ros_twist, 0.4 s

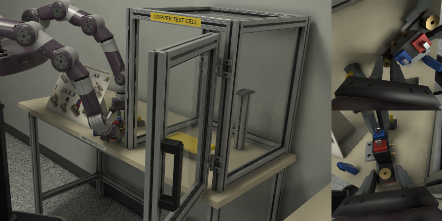R 500 1 21, 7 78 -62, 100 -9 0, 58. L 510 118 49, 0 1 -100, -89 -46 0, 22. Base. Camera 965 -1600 711, -13 94 -32, 99 16 4

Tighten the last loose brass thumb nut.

right_twist: {linear: {x: 0.000, y: 0.000, z: 0.000}, angular: {x: 0.00, y: 0.00, z: 0.00}}
right_gripper: {position: 0.040}
left_twist: {linear: {x: -0.001, y: 0.001, z: 0.000}, angular: {x: -0.03, y: 0.02, z: -2.10}}
left_gripper: {position: 0.000}
cmd_vel: {linear: {x: 0.000, y: 0.000}, angular: {z: 0.000}}
